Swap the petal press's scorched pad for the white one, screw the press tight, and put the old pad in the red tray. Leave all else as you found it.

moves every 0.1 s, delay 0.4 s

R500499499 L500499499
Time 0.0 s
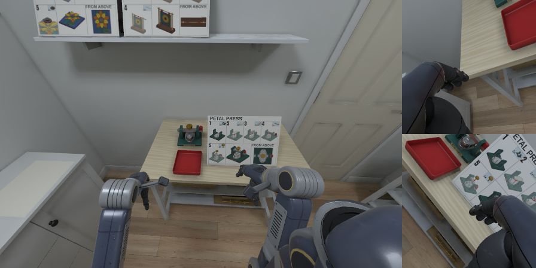C540 R542625320500600500471500596096t515488623i521606624m504606625r487607622l472604602e543639259 L444637322500600500529500404096t515512623i521394624m504394625r487393622l472396602e443638240 E483540

hold
R500500499i501500500r500489501l500498501
Ri502500500m501500500r500458494l502476507 L500500499
Rm502500500r502436467l506446496
Rr503448447l507438468
Ri501500500r502475456l504462454
Rl502488462
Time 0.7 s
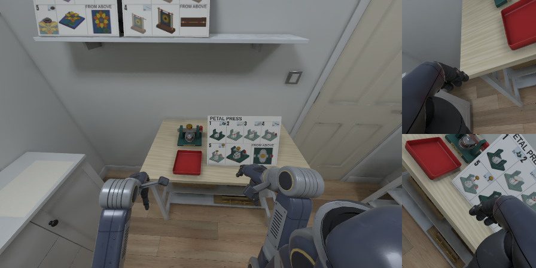C540 R542625320500600500471500596096t515488623i522605624m504606625r487600622l472603603e543639259 L444637322500600500529500404096t515512623i521394624m504394625r487393622l472396602e443638240 E483540

Rl500500484
Rr500501495l501500495
Lm500502500
Li498500500m500519499r500511501l500502501
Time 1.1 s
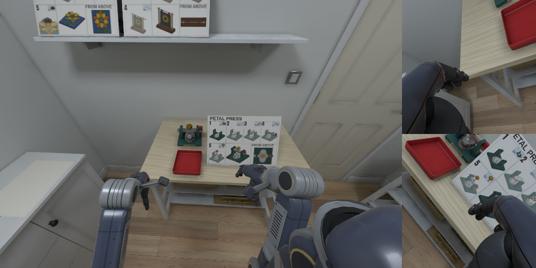C540 R542625320500600500471500596096t515488623i523605624m506606625r490539572l478538570e543639259 L444637322500600500529500404096t515512623i521394624m504394625r487393622l472396602e443638240 E483540

Rl500500499 Li496500500m500544485r500542494l502524507
Li495500500m501556462r502564467l506554496
Lm502542456r503552448l507562468
Li498500500m502519468r502525456l504538454
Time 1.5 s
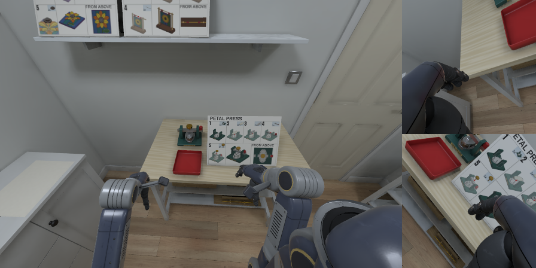C540 R542625320500600500471500596096t515488623i524605624m506606625r490540567l479539560e543639259 L444637322500600500529500404096t515512623i521394624m504395625r487393622l472396602e443638240 E483540

Lm501504487l502512462
Lm501501494r500500495l500500484
Lm500500495r500499495l501500495
L494498496
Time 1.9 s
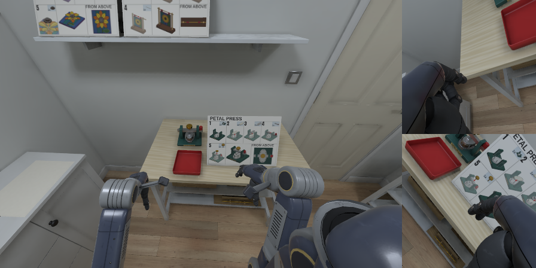C540 R542625320500600500471500596096t515488623i524605624m506606625r490540566l479539560e543639259 L444637322500600500529500404072t515512623i516396624m505455586r490460581l478458587e443638240 E483540

L486496493
L479495489l500500499
L475494487
L476494488
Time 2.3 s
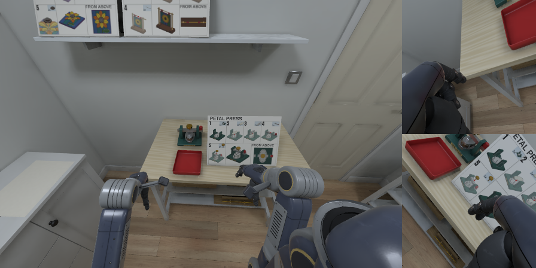C540 R542625320500600500471500596096t515488623i524605624m506606625r490540566l479539560e543639259 L444637322500600500529500404072t515512623i516395624m506457575r490460568l479461561e443638240 E483540

L481495491
L489497494
L496499497
hold
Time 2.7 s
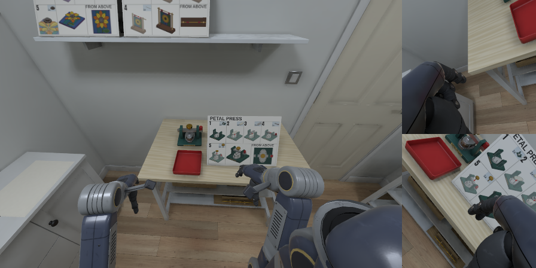C540 R542625320500600500471500596096t515488623i524605624m506606625r490540566l479539560e543639259 L435635318500600500530500404072t515512623i516395624m506457574r490460566l479461560e443638238 E483540

hold
hold
L500499499
hold
L500499498
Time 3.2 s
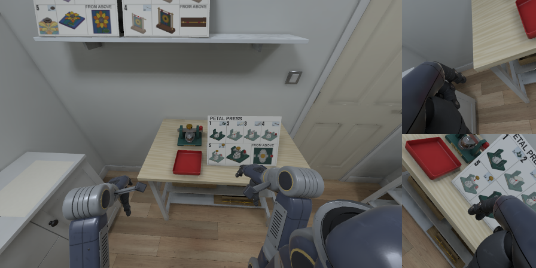C540 R542625320500600500471500596096t515488623i524605624m506606625r490540566l479539560e543639259 L431634316500600500529500404072t515512623i516395624m506457574r490460566l479461560e442638238 E483540

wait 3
R500497499e500498500 L500497499
R500491499e500492500 L500491499e500492500
R500484499e500484500 L500484499e500484500
R500477499e499480504 L500477499e500480502
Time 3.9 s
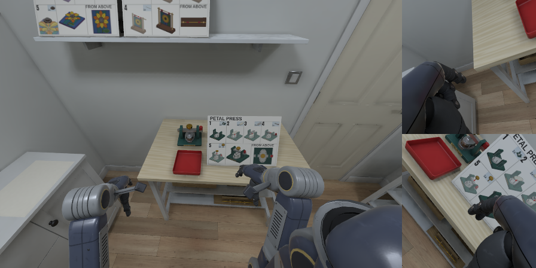C540 R542625320500600500471500596096t515488623i524605624m506606625r490540566l479539560e543639259 L431634316500600500529500404072t515512623i516395624m506457574r490460566l479461560e442638238 E483540

R500473499e498478511 L500473499e499478506
R500476499e499479506 L500476499e499479504
R500479499e500480502 L500479499e500480501
R501480498e500480499 L501481499e500480499
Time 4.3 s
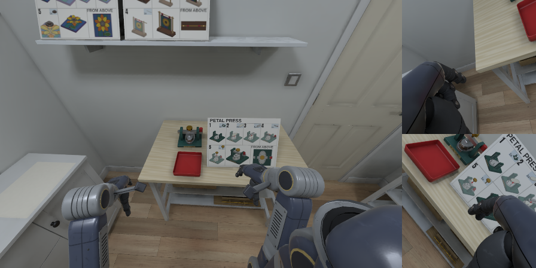C540 R542625320500600500471500596096t515488623i524605624m506606625r490540566l479539560e543640259 L431633316500600500530500404072t515512623i516395624m506457574r490460566l479461560e442639238 E483540

R501479498e500480500 L501479499e500480500
R500479499e500480500 L500479499e500479500
R500481499e501480497 L500480499e500480499
R500486499e502480488 L500486499e501481494
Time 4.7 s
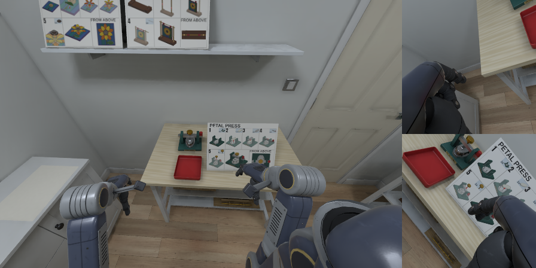C540 R542624320500600500471500596096t515488623i524605624m506606625r490540566l479539560e542640262 L431632316500600500529500404072t515512623i516395624m506457574r490460566l479461560e442639239 E483540

R500493499e501488489 L500494499e501489494
hold
hold
L500498499
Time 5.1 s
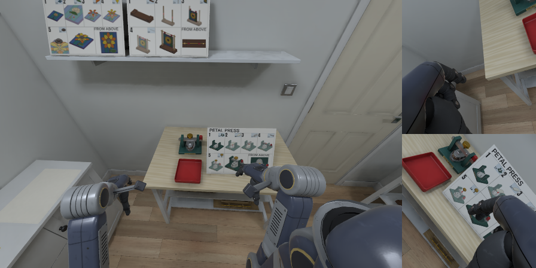C540 R542624320500600500471500596096t515488623i524605624m506606625r490540566l479539560e542640261 L431632316500600500529500404072t515512623i516394624m506457574r490460566l479461560e442639239 E483540

hold
hold
B504498501
B512495502
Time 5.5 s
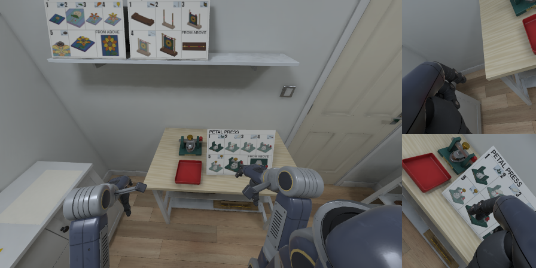C540 R542626320500600500471500596096t515488623i524605624m506606625r490540566l479539560e543639259 L431634316500600500529500404072t515512623i516394624m506457574r490460566l479461560e442638238 E483540

B521492503
B530489505
B538486506
B544483507
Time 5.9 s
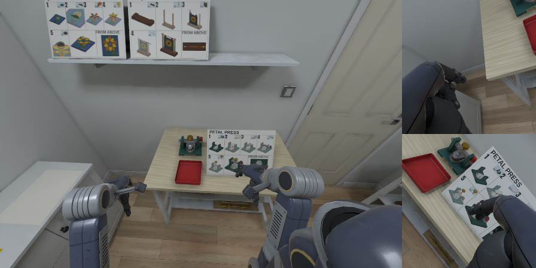C540 R542625321500600500471500596096t515488623i524605624m506606625r490540566l479539560e543639259 L431634316500600500529500404072t515512623i516394624m506457574r490460566l479461560e442638238 E483540

B549481508
B554480510
B557479510
B558478510
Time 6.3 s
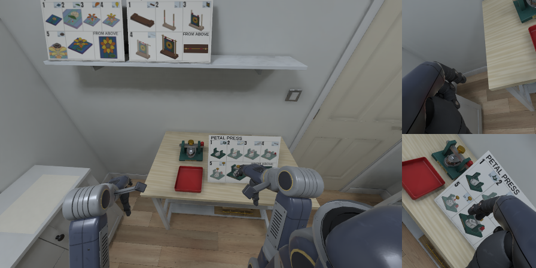C540 R542625321500600500471500596096t515488623i524605624m506606625r490540566l479539560e543639257 L431634316500600500529500404072t515512623i516394624m506457574r490460566l479461560e442638236 E483540

B557478509
B556479509
B553480509
B548481508
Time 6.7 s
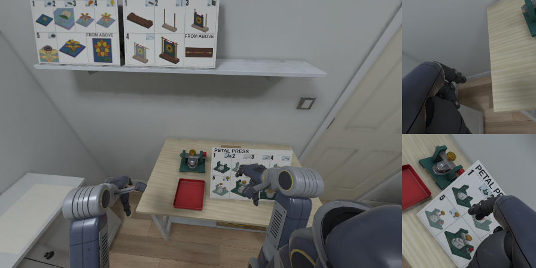C540 R542625320500600500471500596096t515488623i524605624m506606625r490540566l479539560e542639256 L431634316500600500529500404072t515512623i516394624m506457574r490460566l479461560e442638235 E483540

B542484507
B535487506
B528489505
B519492504
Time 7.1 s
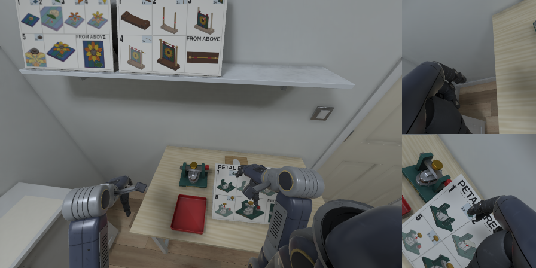C540 R542626320500600500471500596096t515488623i524605624m506606625r490540566l479539560e542639255 L431634315500600500529500404072t515512623i516394624m506457574r490460566l479461560e442638234 E483540

B510496502
hold
hold
hold
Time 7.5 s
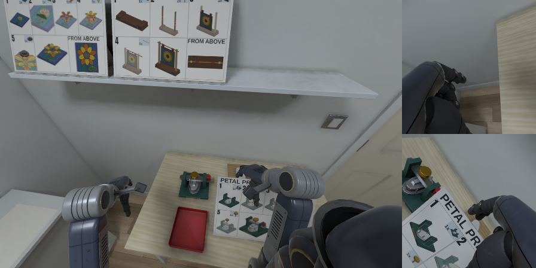C540 R542625319500600500471500596096t515488623i524605624m506606625r490540566l479539560e543639256 L431634315500600500529500404072t515512623i516394624m506457574r490460566l479461560e442638235 E483540

hold
hold
hold
hold
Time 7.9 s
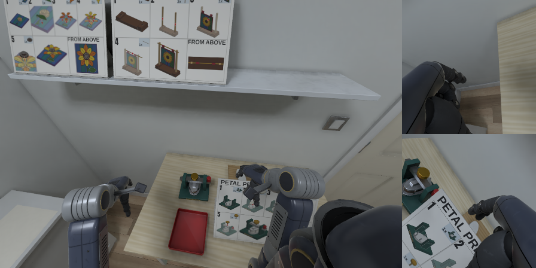C540 R542625320500600500471500596096t515488623i524605624m506606625r490540566l479539560e543639259 L431633315500600500529500404072t515512623i516394624m506457574r490460566l479461560e442638238 E483540

hold
hold
E495508
E483530
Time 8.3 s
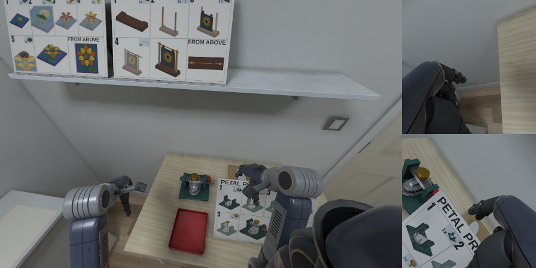C540 R542626320500600500471500596096t515488623i524605624m506606625r490540566l479539560e543639258 L431634316500600500529500404072t515512623i516394624m506457574r490460566l479461560e442638237 E483540

L500500500 E468554
E462566
E468554
hold
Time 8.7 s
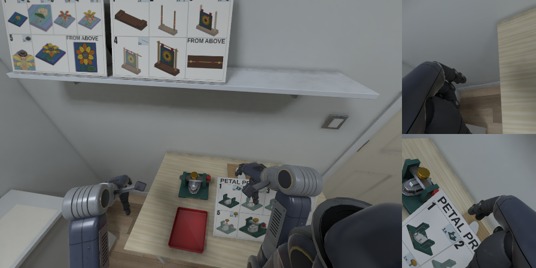C541 R541625321500600500470500595096t515488623i524605624m506606625r490540566l479539560e542639260 L430633315500600500531500405072t515512623i516394624m506457574r490460566l479461560e442638237 E482541

hold
hold
hold
hold
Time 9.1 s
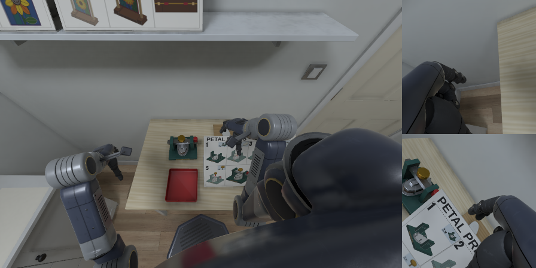C555 R527620329500600500456500590096t515488623i524605624m506606625r490540566l479539560e538634268 L418629307500600500544500410072t515512623i516394624m506457574r490460566l479461560e442633232 E474555

hold
R499500501500501500500t500501500i500499500m500499500
R492500512500506500500t500509501i500488501m500491500
R484499524500513500500t500511501i500485501m500488500
R478500535500518500500t500513501m500488500
R474501542501521500500t500505500m500495500
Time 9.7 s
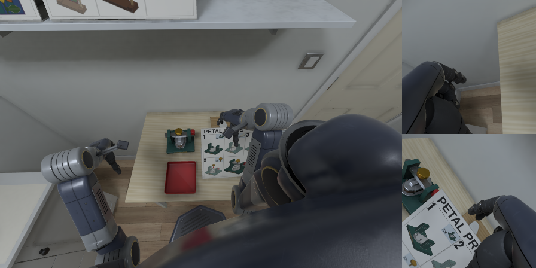C557 R525620330500600500455500589096t515488623i524605624m506606625r490540566l479539560e537634269 L417628306500600500545500411072t515512623i516394624m506457574r490460566l479461560e442633231 E473557

R472502544501524500500t500502500i500499500m501500500
R471505543501525500500t500506500i500497500m500497500r500500499
R472511542501526500500t500502500i501500500m500497500r500501500
R474518540501527500500t500505500i500498500r500500499
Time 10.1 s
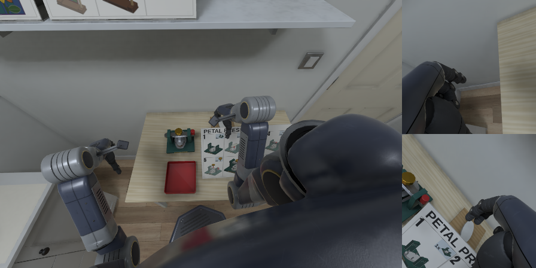C557 R519620340500600499471501596079t515499624i524591625m506595625r490540566l479539560e534633276 L417628306500600500545500411072t515512623i516394624m506457574r490460566l479461560e441633231 E473557

R475525536501528500500t500499500i500502500r500501500
R477530533501528500500
R478532532501528500500
R478533531501527500500
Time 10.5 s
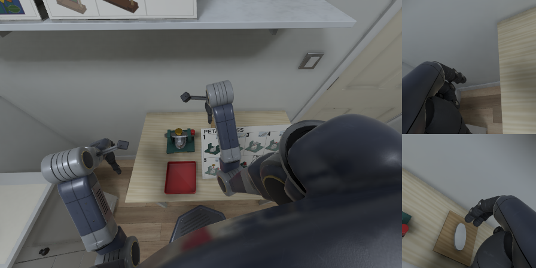C557 R507623359500600499508501600071t515504624i524589625m506591625r490540566l479539560e526630286 L417628306500600500545500411072t515512623i516394624m506457574r490460566l479461560e442633231 E473557

R479532530501526500500
R481531528500525501500
R484525523500521501500
R489518516501516500500
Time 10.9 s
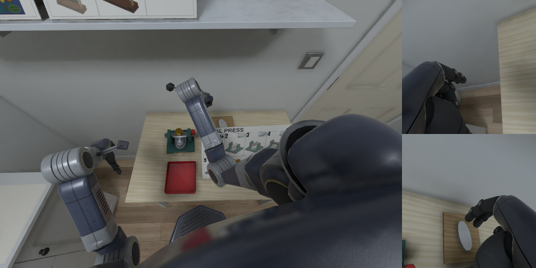C557 R497635375500600500548500588072t515504624i524590625m506591625r490541566l479539560e517625293 L417628306500600500545500411072t515512623i516394624m506457574r490460566l479461560e442633231 E473557

R495510508501509500500
hold
R501500499
hold
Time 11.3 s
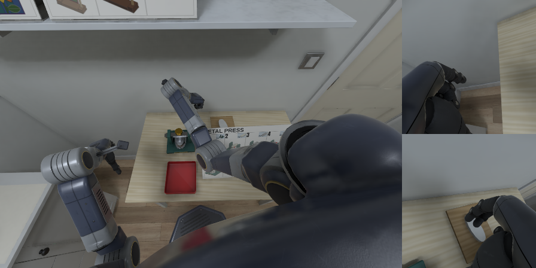C557 R488648387500600499576500565072t515504624i524591625m506591625r490541566l479539560e507615303 L417628306500600500545500411072t515512623i516394624m506457574r490460566l479461560e442633231 E473557

hold
R500499500
R499498501501500501500
R498497502
